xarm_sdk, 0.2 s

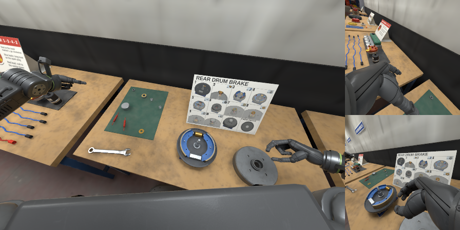R 233 -370 221, -5 76 -64, 100 7 0, 19, tips 12 23 104, 20 55 105, 6 55 105, -8 33 56, -18 33 50. L 594 421 291, 58 -51 -63, -53 -83 18, 60, tips 13 11 103, 13 -88 104, 5 -37 63, -8 -34 56, -18 -33 50. Base. Head -3 54. Camera 124 -3 643, 58 -3 -81, -5 -100 0
right.set_servo_cartesian([232.8, -370.3, 221.5, -179.7, -49.9, 93.6])
right.set_gripper_position(204)
right.move_thumb(12.2, 23.0, 104.1)
right.move_index(19.6, 54.7, 104.9)
right.move_middle(5.7, 55.2, 105.3)
right.move_ring(-8.5, 33.5, 55.8)
right.move_little(-18.1, 33.1, 50.1)
left.set_servo_cartesian([594.2, 421.1, 290.9, 164.0, -48.9, -20.5])
left.set_gripper_position(633)
left.move_thumb(12.7, 10.6, 103.2)
left.move_index(12.9, -87.5, 104.3)
left.move_middle(4.9, -36.7, 62.7)
left.move_ring(-8.3, -34.0, 55.9)
left.move_little(-18.1, -32.7, 50.2)
base.move(0.0, 0.0, 0.0)
head.move(-2.9, 54.4)

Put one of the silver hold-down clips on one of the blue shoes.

right.set_servo_cartesian([233.2, -370.7, 221.2, -179.8, -50.1, 93.7])
right.set_gripper_position(207)
right.move_thumb(12.2, 22.3, 104.1)
right.move_index(19.3, 54.5, 104.8)
right.move_ring(-8.5, 33.9, 55.5)
right.move_little(-17.8, 32.7, 49.8)
left.set_servo_cartesian([656.5, 343.3, 203.9, 166.5, -43.4, -25.3])
left.set_gripper_position(632)
left.move_thumb(12.6, 10.3, 103.3)
left.move_index(13.5, -89.0, 104.2)
left.move_middle(4.9, -36.4, 63.1)
left.move_ring(-8.3, -34.1, 55.7)
left.move_little(-18.2, -32.7, 50.0)
